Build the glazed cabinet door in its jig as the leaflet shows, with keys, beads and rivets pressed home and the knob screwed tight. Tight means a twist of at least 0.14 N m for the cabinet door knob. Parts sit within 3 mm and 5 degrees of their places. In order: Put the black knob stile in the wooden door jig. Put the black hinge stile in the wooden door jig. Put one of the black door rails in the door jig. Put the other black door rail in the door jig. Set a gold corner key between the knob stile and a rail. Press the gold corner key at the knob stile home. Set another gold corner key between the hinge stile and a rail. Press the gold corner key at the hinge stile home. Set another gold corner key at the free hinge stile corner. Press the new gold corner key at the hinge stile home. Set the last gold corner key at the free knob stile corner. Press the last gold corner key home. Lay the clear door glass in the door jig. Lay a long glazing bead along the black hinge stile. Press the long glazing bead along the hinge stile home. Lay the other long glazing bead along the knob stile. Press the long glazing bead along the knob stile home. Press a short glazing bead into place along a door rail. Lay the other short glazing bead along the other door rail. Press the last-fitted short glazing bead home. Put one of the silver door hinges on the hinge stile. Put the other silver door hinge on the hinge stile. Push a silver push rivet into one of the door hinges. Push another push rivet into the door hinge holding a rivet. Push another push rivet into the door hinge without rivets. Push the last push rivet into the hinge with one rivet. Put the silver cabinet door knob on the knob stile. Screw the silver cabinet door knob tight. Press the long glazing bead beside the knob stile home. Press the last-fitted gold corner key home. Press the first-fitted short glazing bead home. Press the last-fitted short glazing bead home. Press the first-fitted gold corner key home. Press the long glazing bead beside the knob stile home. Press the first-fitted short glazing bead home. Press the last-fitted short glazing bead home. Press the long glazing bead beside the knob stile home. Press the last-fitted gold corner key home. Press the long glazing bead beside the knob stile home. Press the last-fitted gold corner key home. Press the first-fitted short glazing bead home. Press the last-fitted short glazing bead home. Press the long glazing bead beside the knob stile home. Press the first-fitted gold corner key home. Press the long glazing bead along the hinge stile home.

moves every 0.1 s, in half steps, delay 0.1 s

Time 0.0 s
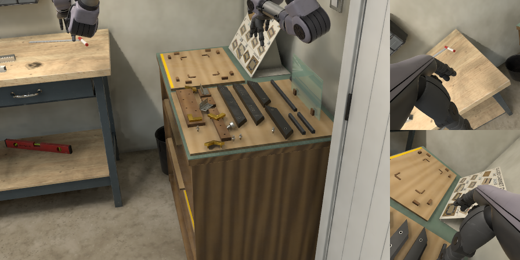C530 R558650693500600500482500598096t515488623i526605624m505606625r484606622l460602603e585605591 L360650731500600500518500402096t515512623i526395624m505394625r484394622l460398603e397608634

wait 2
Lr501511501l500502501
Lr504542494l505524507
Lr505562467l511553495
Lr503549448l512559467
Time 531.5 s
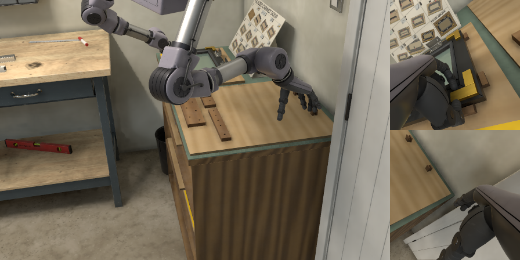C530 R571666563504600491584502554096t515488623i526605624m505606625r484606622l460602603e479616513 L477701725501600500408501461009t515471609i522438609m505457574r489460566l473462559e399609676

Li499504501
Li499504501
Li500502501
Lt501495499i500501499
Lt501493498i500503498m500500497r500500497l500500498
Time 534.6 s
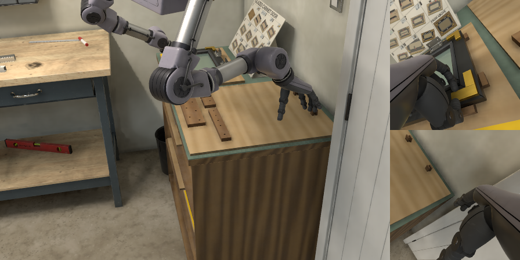C530 R571666563504600491584502554096t515488623i526605624m505606625r484606622l460602603e479616513 L477700725500600500408500461006t515469608i522441610m505456563r488458556l472459551e398609676

Lt501499500i500503498
Lt500500499i500501500
Lt500501500i500499500
hold
Lt500502501i500499500
Lt500502500i500498500
Lt500505500i501494500m500500501
Li501492499m500501505r500502505l500501504
Lt500502500i500495499m500500506r500501505l501503505
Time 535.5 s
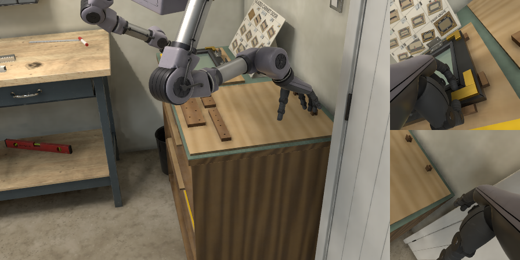C530 R571666563504600491584502554096t515488623i526605624m505606625r484606622l460602603e479616513 L477700725500600500408500461010t515472608i522437611m505455563r488458556l472459551e398609676

Li500499499m500500506r500500506l501502505
L502488500500502498500m500500507r500501506l500501506
L504468500500504498500t501497500i500504499m500501504r500501504l500500503
L508460497500514498500t501499500i500501500m500500503r500501503l500500502
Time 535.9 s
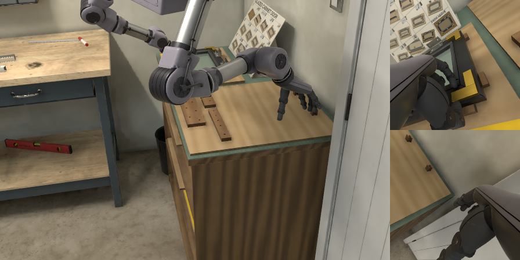C530 R571666563504600491584502554096t515488623i526605624m505606625r484606622l460602603e479616513 L477699725500600500408500462014t515474608i523433609m505456571r489459563l473462557e398608677

L517468494502526498500
L525478491504534496500t500497499i500502499m500500499r500500499l500500499
L527486491502536496500t500501500i500500501m500500501r500500501l500500501
L525488493502538496500t500499500i500502500m500501500r500500499l500501500
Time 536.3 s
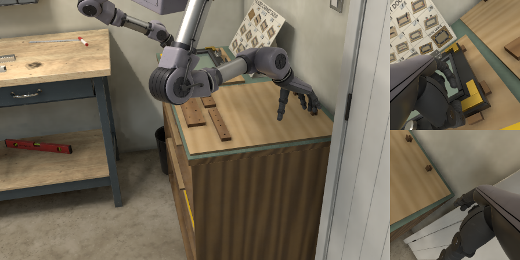C530 R571666563504600491584502554096t515488623i526605624m505606625r484606622l460602603e479616513 L480692724502600501403502476011t516472608i523435609m505456574r489460566l473462559e396603683

L528488495502538496500t500501501i500500501m500500501r500500501l500500501
L527490493502538496500
L526490495500538496500
L524492495500538496500
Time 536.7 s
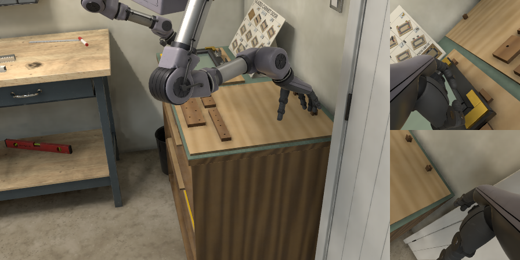C530 R571666563504600491584502554096t515488623i526605624m505606625r484606622l460602603e479616513 L486690723505600502400505503011t516472608i522436610m505457574r489460566l473462559e398601691

L524492499500538498500
L526494499500538498500
L526494501498538498500
L523496503498538500500
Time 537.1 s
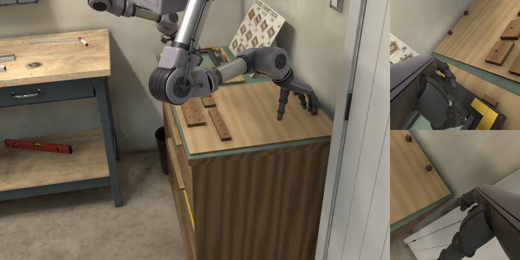C530 R571666563504600491584502554096t515488623i526605624m505606625r484606622l460602603e479616514 L491689722508600501405507530011t516472609i522436610m505457574r489460566l473462560e404602697

L523498503500538500500
L525502505500538502500
L523504507500538502500
L523504509500538504500
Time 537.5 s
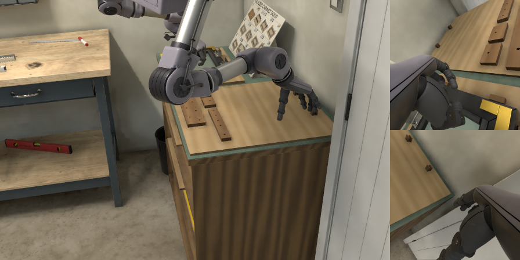C530 R571666563504600491584502554096t515488623i526605624m505606625r484606622l460602603e479616514 L495688723508600498416507554011t516472609i522436610m505457574r489460566l473462560e412608699

L519506512500538504500
L520508514502538504500
L520510516503538506500
L520512516505536507500
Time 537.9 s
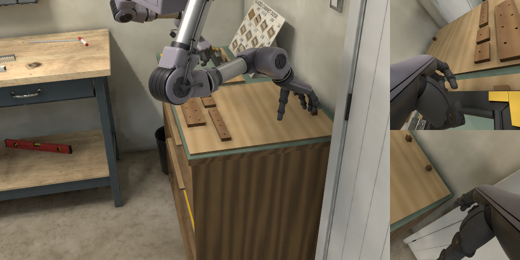C530 R571666563504600491584502554096t515488623i526605624m505606625r484606622l460602603e479616514 L500690725505600497434506575011t516472609i522436610m505457574r489460566l473462560e425616699

L520516516505536507500
L516522514505530506500
L509526509502520504500
L502522504
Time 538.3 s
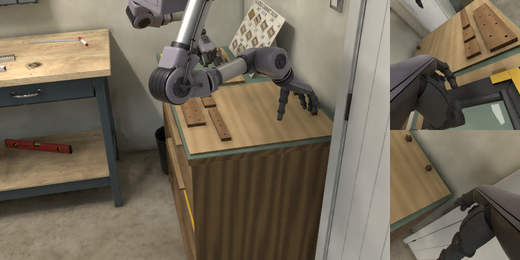C530 R571666563504599491584502554096t515488623i526605624m505606625r484606622l460602603e479616514 L503692728501600499453502588011t516472609i522436610m505457574r489460566l473462560e441622698

hold
hold
L500500500
hold
